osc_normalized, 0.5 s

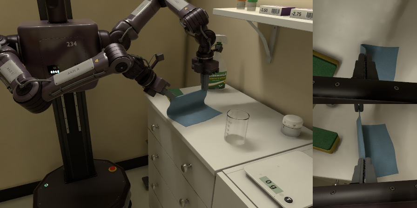R 349 361 887, -7 75 -66, 98 18 9, 2. L 311 534 885, -1 10 -100, 98 21 1, 2. Camera 1161 -31 1276, -84 34 -43, 38 93 0

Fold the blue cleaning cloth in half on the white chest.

[0.324, 0.059, -0.193, 0.024, -0.029, -0.006, 0.96, 0.324, 0.076, -0.199, 0.043, 0.032, -0.002, 0.98]
